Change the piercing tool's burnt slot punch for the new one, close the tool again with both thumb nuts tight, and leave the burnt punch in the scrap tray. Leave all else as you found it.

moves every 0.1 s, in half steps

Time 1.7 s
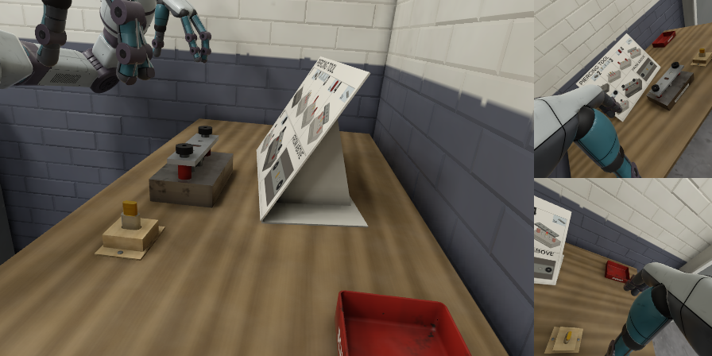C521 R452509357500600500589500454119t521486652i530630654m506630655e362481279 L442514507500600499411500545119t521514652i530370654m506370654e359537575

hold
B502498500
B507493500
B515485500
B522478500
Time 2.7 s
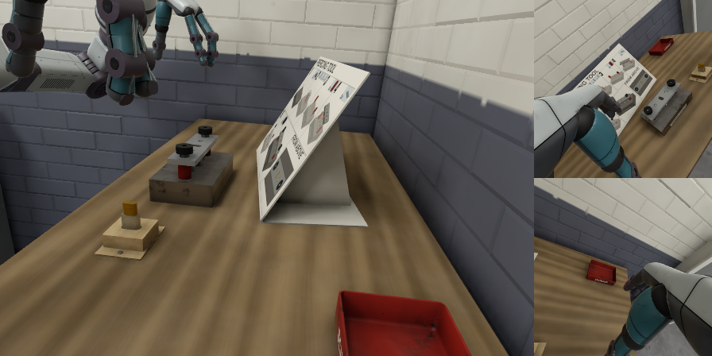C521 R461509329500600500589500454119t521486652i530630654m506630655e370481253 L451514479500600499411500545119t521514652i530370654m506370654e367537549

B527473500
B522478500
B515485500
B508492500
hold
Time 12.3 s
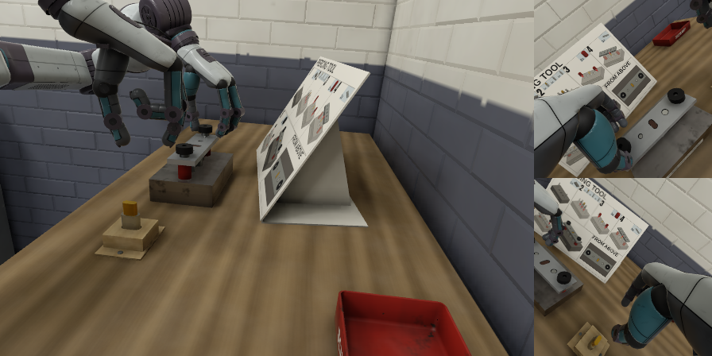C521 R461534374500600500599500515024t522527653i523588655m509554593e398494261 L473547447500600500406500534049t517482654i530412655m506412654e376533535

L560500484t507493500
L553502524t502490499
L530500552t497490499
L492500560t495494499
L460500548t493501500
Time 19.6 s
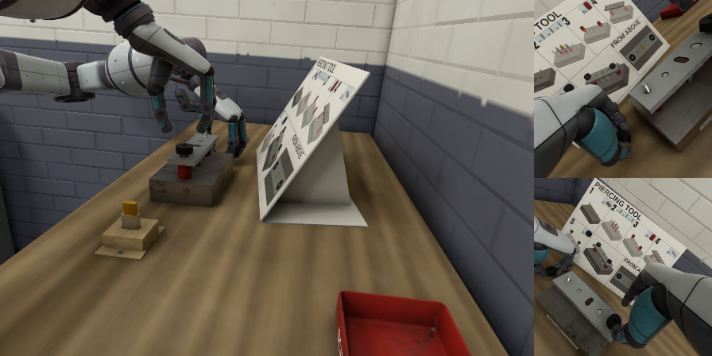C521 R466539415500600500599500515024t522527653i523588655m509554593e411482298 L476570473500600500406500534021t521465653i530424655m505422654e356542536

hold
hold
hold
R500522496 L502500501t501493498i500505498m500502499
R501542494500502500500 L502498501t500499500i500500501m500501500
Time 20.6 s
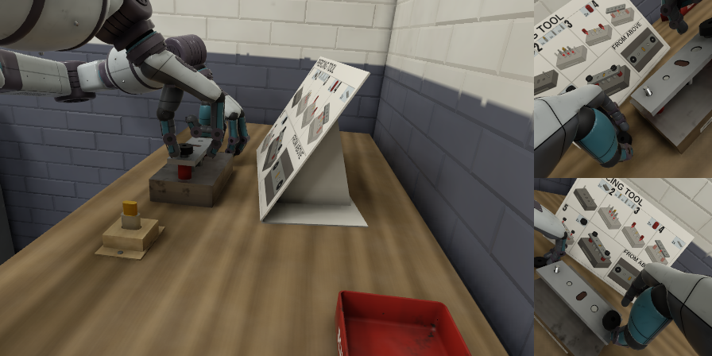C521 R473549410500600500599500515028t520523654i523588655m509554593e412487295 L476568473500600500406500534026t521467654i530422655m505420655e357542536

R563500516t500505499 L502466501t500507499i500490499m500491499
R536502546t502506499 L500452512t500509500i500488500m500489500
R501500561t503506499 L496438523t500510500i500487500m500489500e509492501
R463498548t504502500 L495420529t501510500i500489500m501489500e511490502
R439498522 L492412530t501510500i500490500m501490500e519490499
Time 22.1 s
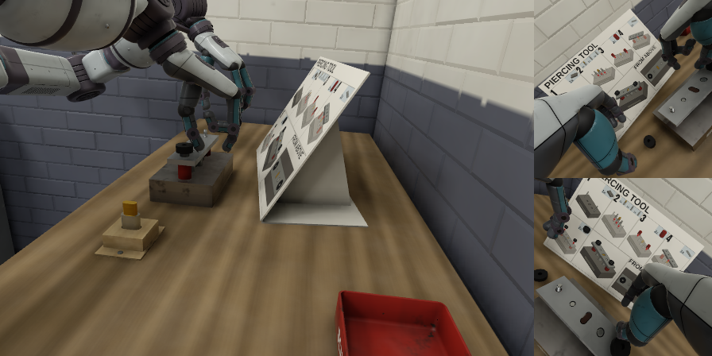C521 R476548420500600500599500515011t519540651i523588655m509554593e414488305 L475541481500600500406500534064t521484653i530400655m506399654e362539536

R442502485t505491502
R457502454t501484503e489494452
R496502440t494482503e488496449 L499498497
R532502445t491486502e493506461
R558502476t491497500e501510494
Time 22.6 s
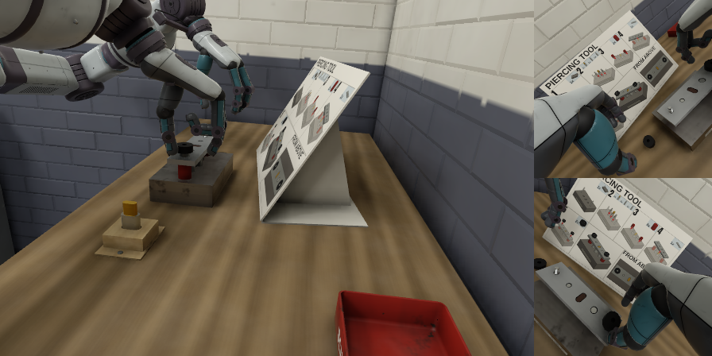C521 R473548410500600500599500514034t523517654i523588655m509554593e412487296 L474541480500600500406500534064t521484653i530400655m506399654e362539536

R561502515t493504499
R533500547t496506499
R500498560t500508499
R463498548t506506500
R438500524e498486508
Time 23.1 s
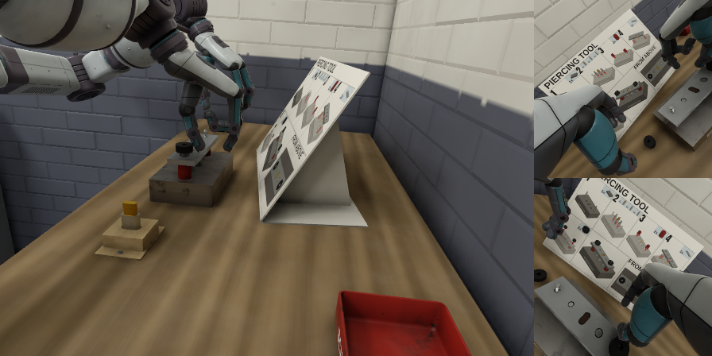C521 R478548419500600500599500515015t514536651i523588655m509554593e414489304 L475541481500600500406500534064t521484653i530400655m506399654e362539536

R437502489t507492502e490482473
R454504457t505482504e487488451
R491504439t497477504
R530504441t492478503
R558502472t492491500
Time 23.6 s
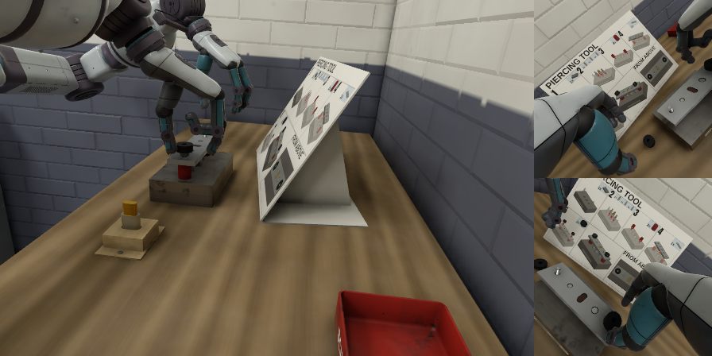C521 R473548410500600500599500514036t525516654i523588655m509554593e412487296 L474541480500600500406500534064t521484653i530400655m506399654e362539536

R563502511t492502499
R536500546t494508499e512502551
R500500563t498511500e508492553
R462498549t506510500
R438500526t508504501
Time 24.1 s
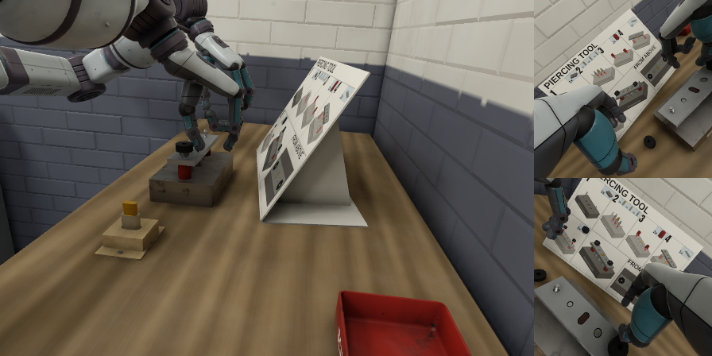C521 R477548419500600500599500515011t513540650i523588655m509554593e414488304 L475541481500600500406500534064t521484653i530400655m506399654e362539536

R436502490t511493503
R452504460t506482505e489494452
R488504442t501473506e488496449
R523506441t492470507e493506461
R551510465t486467505e500510488
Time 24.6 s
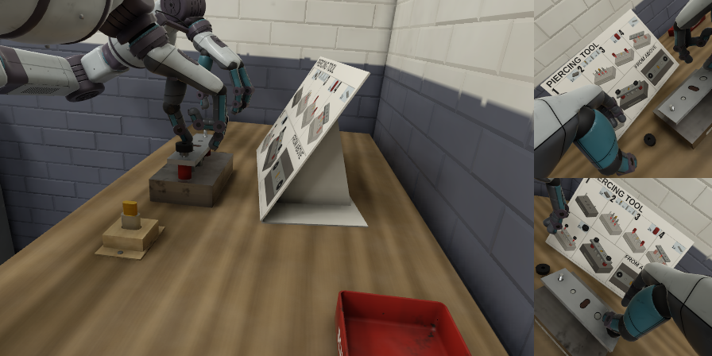C521 R473546414500600501599500514015t549536651i523588655m509554593e412486297 L474541482500600500406500534064t521484653i530400655m506399654e362539536

R558512492t478469504
R537514519t472476502
R507512536t470486501
R468510530t471495500
R443508511t475499498e496488495
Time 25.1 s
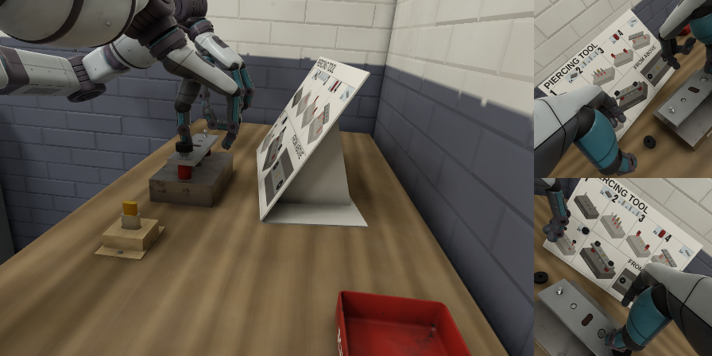C521 R475548421499600500599501513037t525514654i523588655m509554593e414488305 L475541481500600500406500534064t521484653i530400655m506399654e362539536

R444504477t477503497e490484466
R464500451t481507497
R500498444t491510498
R532502454t508510501
R552502486t516509502
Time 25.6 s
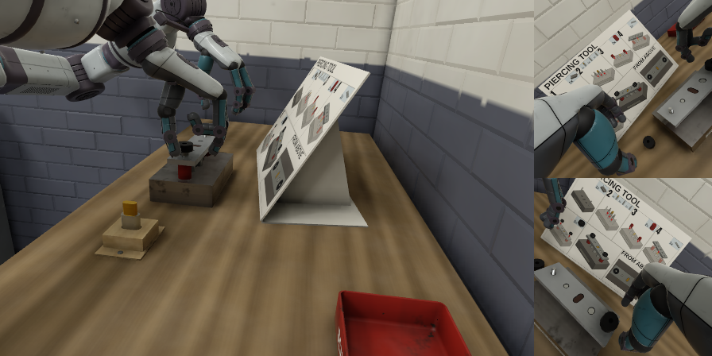C521 R472548411501600500599499514029t506522651i523588655m509554593e412487295 L475541480500600500406500534064t521484653i530400655m506399654e362539536

R554500518t515506502e510508531
R531498546t509503501e510498550
R500498556e509496552
R464500546t505500500e504492533
R439502522t505497500e497484505
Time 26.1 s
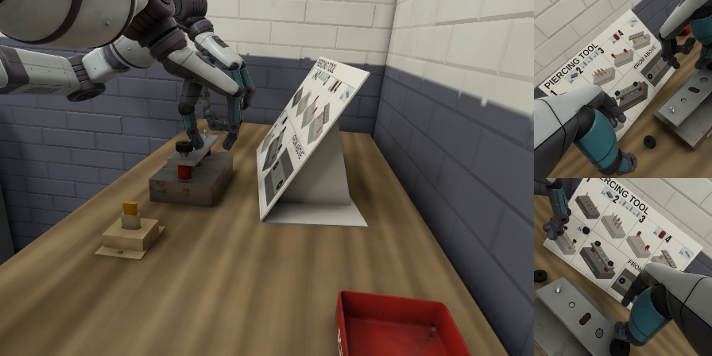C521 R476548420500600500599500515015t522536652i523588655m509554593e414488305 L475541481500600500406500534064t521484653i530400655m506399654e362539536

R431502483t504492501
R441502454t499488502
R468502456t496489501
Rt495495500
Rt497501500
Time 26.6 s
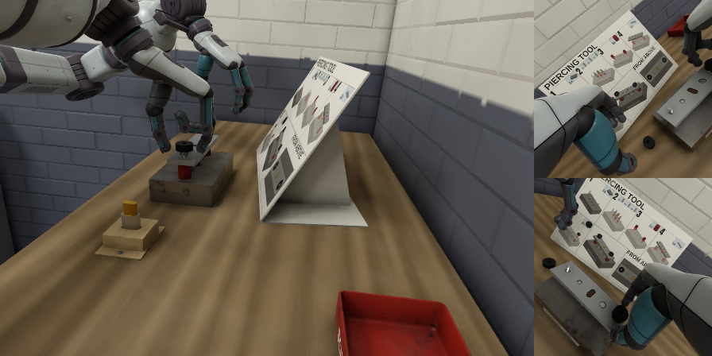C521 R466548413501600501599499515027t522524653i523588655m509554593e412486297 L475541480500600500406500534064t521484653i530400655m506399654e362539536

hold
Rt499504500
Rt500502500
R499498497
L501498498
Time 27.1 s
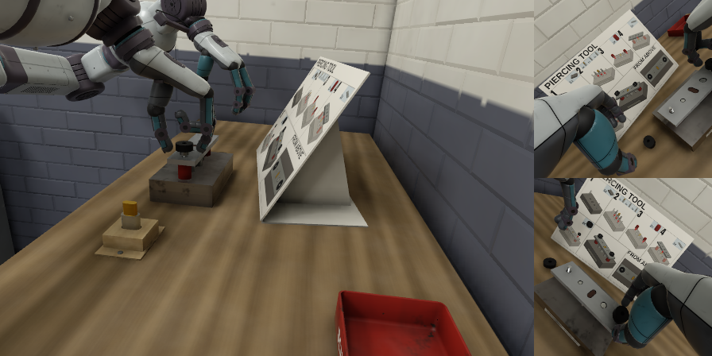C521 R466548414500600500599500515024t521527653i523588655m509554593e412486297 L475541481500600500406500534064t521484653i530400655m506399654e362539536

hold
R500500500
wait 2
Rt500504500i500497500
Rt500507500i500494500
Rt500510500i501491500
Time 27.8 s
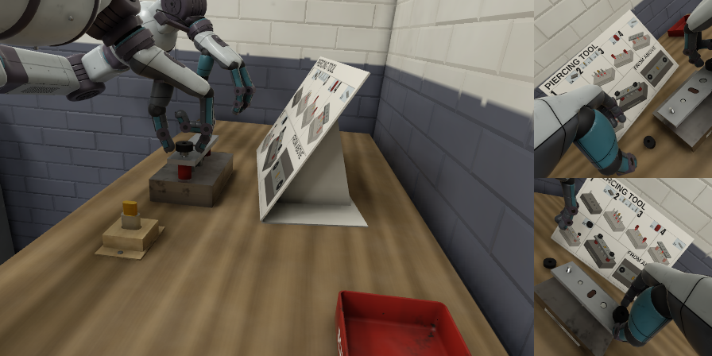C521 R466548414500600500599500515019t521531653i523586655m509554593e412486297 L475541480500600500406500534064t521484653i530400655m506399654e362539536

Rt500511500i501489500
Rt500501499i500500499
Rt501505498i501496498m500500497
Rt501510496i501491496m500499496
Rt501512496i501489497
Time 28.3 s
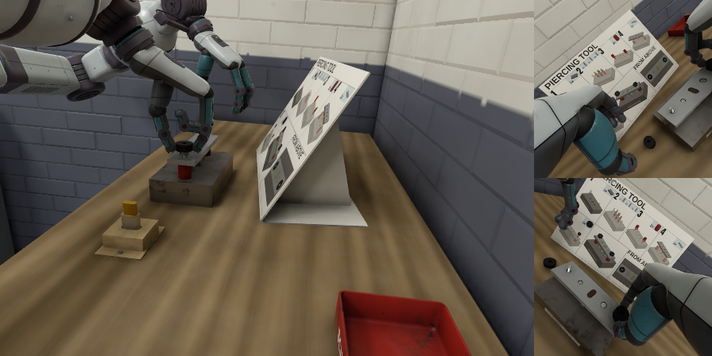C521 R466548414500600500599500515013t522534653i523581654m509554590e412486297 L475541480500600500406500534064t521484653i530400655m506399654e362539536

R500496500500494500500t501514497i501489498m500500496
R500492500500484500500m500500496
R500490500500482500500t501513497m500500496
Rm500500496
R500492500m500500496
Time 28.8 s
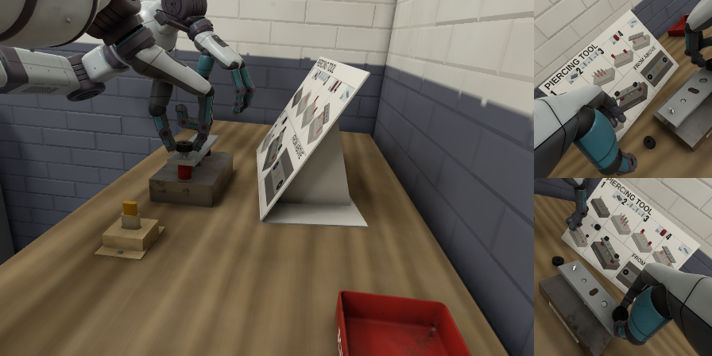C521 R466548414500600500597500524012t522535653i523581654m509554585e412487294 L475541480500600500406500534064t521484653i530400655m506399654e362539536

hold
Rm500500496
R500498500500506500500t501506499i501494499m500500499
R500502500500516500500t500499500i500500501m500500502e500486516
R500504500500518500500i500501500
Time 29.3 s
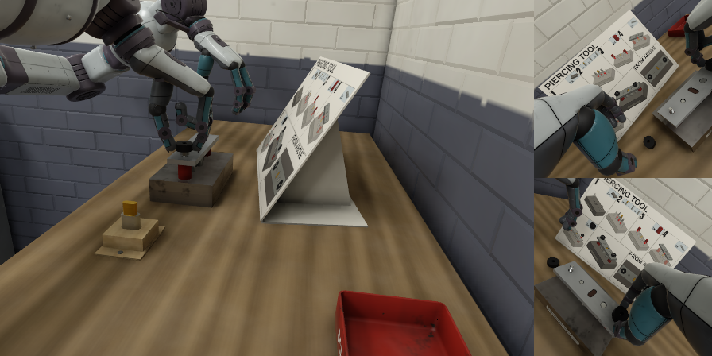C521 R466547414500600500599500517014t521533653i523581655m509554582e412486296 L475541480500600500406500534064t521484653i530400655m506399654e362539536

Rm500500502 L499500502
R515502490t501499500i500501499
R540502475i500501500
R560502477t499497500i499505500
R566502502t499500499i499505500m500500503e508512518
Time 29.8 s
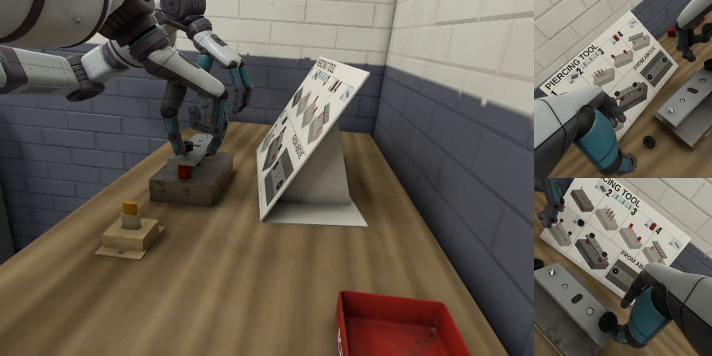C521 R475548410500600500599500514022t520527654i523584655m509554583e412487295 L475540480500600500406500534064t521484653i530400655m506399654e362539536

R550502534t501501499i499505500m500501505e510500543
R518502557m500500508
R480500553
R448500534t503497501
R438502499t502494501m500501502
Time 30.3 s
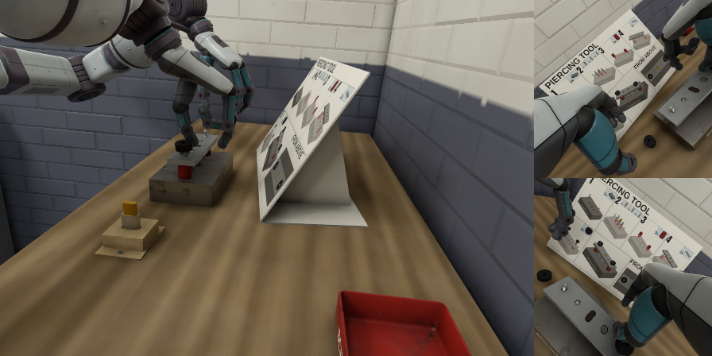C521 R473548421500600500599500514019t524531653i522588655m509554591e414487305 L475541481500600500406500534064t521484653i530400655m506399654e362539536

R448502465t499492501e488488453
R481500445t497494501
R519500444t496498500
R547504467t497501500
R559504502t498503500
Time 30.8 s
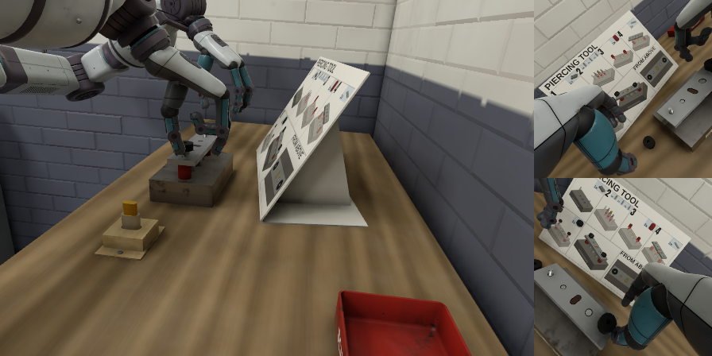C521 R475548410500600500599500514027t520524653i522588655m509555592e412487295 L475541480500600500406500534064t521484653i530400655m506399654e362539536

R544502535t499503500e511506544
R514500555t501503500e511494557
R479500552t503502500
R448500534t505498500m500500501
R434502501
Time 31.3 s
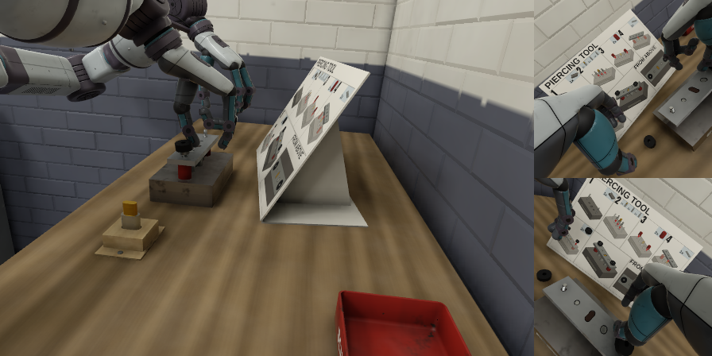C521 R473548421500600500599500515018t524534652i522588655m509555593e414487305 L475541481500600500406500534064t521484653i530400655m506399654e362539536

R436502463t500490501e486484452
R457500451t498493501
R480500470t497496501
Rt499500500
Rt499502500
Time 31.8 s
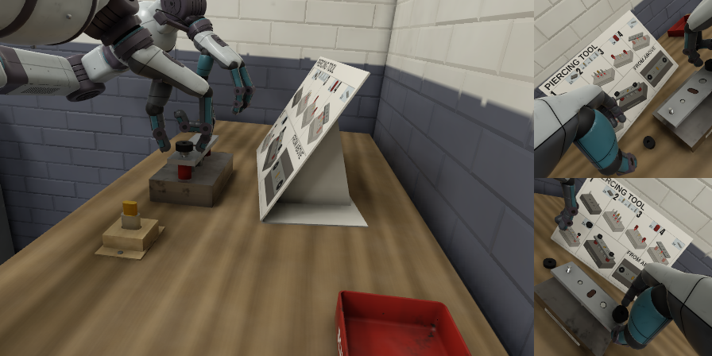C521 R466548414500600500599500514026t522525653i522588655m509555593e411485297 L475541480500600500406500534064t521484653i530400655m506399654e362539536

Rt500503500
hold
Rt500502500i500498500
Rt500505500i501495500
Rt500508500i501492500
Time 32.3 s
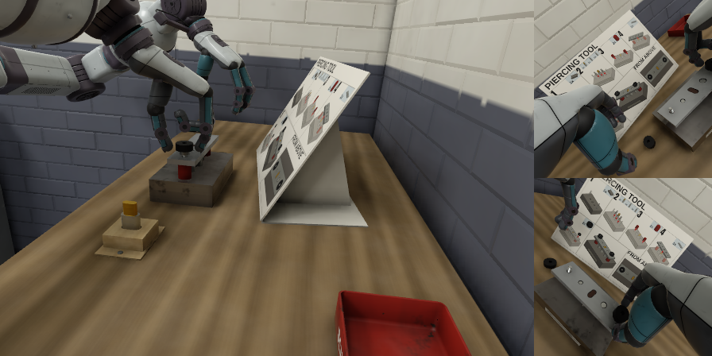C521 R466548414500600500599500514020t522530654i523585655m509555593e412485297 L475541480500600500406500534064t521484653i530400655m506399654e362539536

Rt499510500i501490500
Rt499504500i500496500
Rt500504498i500496498m500500498
Rt502510497i502491497m500499496
Rt502513496i502487496
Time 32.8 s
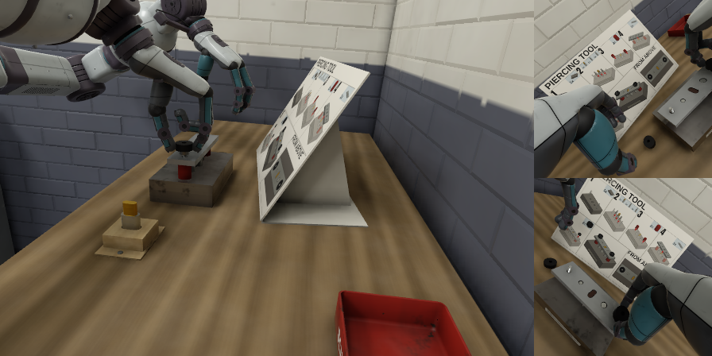C521 R466548414500600500599500514013t521534653i523581654m509554591e412485297 L475541481500600500406500534064t521484653i530400655m506399654e362539536

R500500500500498500500m500500496
R500494500500490500500t502513497i502487497m500500496
R500490500500482500500m500500496
R500492500500484500500m500500496
Rm500500496
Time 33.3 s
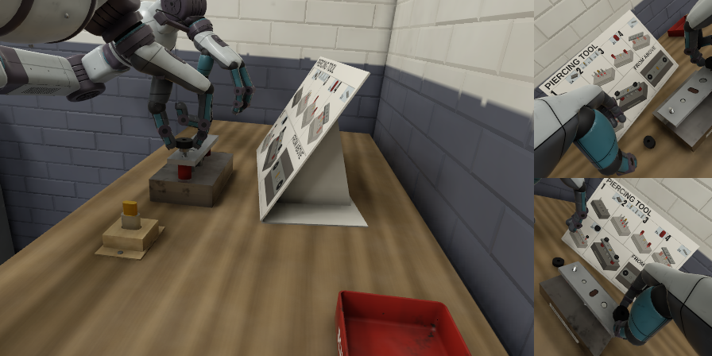C521 R466546414500600500597500524013t521535653i524581654m509554585e411486295 L475541480500600500406500534064t521484653i530400655m506399654e362539536

hold
Rm500500496
hold
hold
Rm500501498
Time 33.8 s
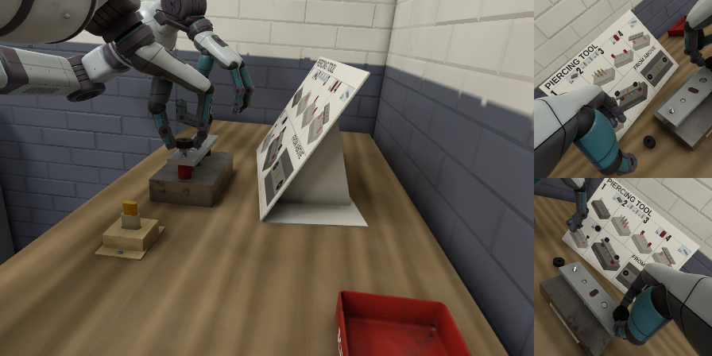C521 R466547414500600500597500524013t521535653i524581655m509554580e411486295 L475541481500600500406500534064t521484653i530400655m506399654e362539536

R500502500
hold
hold
hold
R499486502 L496500475500496500500
R501472498 L493502449500492500500
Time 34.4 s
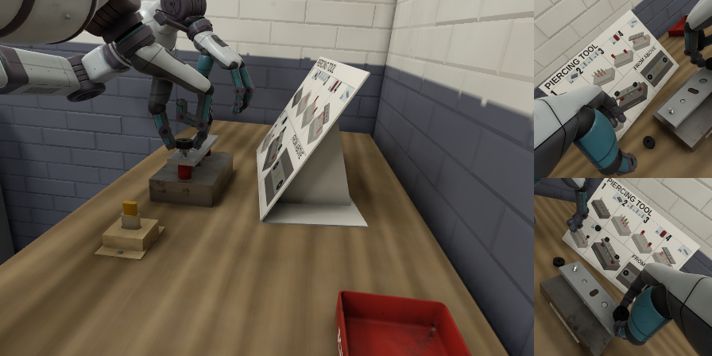C521 R466546414500600500597500524013t521535653i524581655m509555579e411486295 L475541479500600500406500533064t521484653i530400655m506399654e363539536

R511468485500502500500 L490502427501488498500
R524472467500504500500e491486481 L488502414500488500500
R540482447500508500500e489494468 L487502407500486500500
R553496429500510500500e489506459 L485504408500486500500
R559516423502510501500e490514454 L486504406500486500500
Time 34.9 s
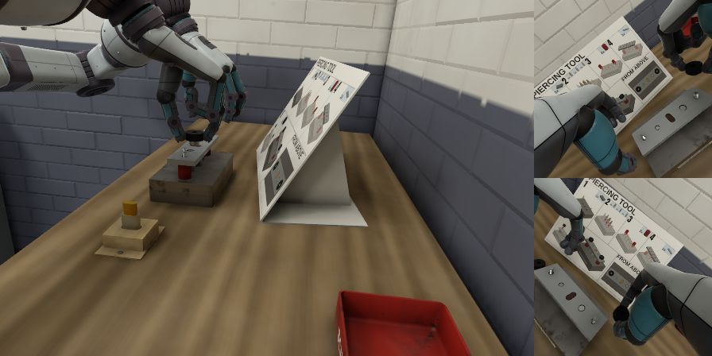C521 R474541404500600500598500519013t521535653i524581655m509555579e409485288 L471541456500600500402500521064t521484653i530400655m506399654e372534535

R555532430500510500500 L487502407500488500500
R538562451t503513497m500501500 L486502413500488500500
R523584472 L487504423500488500500
R511594485501502498500e507550488 L493514445499492502500
R507590492e505540491 L495522469497496501500
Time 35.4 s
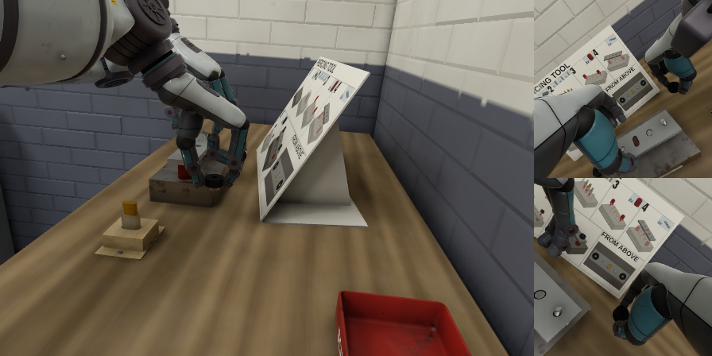C521 R483555392499600500599501515013t522535653i524581655m509556579e409495281 L468542436500600501401500511064t521484653i530400655m506399654e387527532

R503572495 L497516489
R501552498
R499532497
R501518498
hold
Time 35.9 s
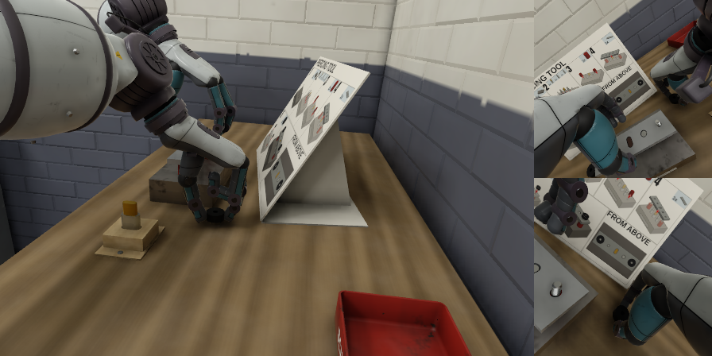C521 R483571391500600500599500514014t522535653i524581655m509556579e410502281 L468545433500600500400500510064t521484653i530400655m506399654e387527532

R500502500
hold
hold
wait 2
L502502501
hold
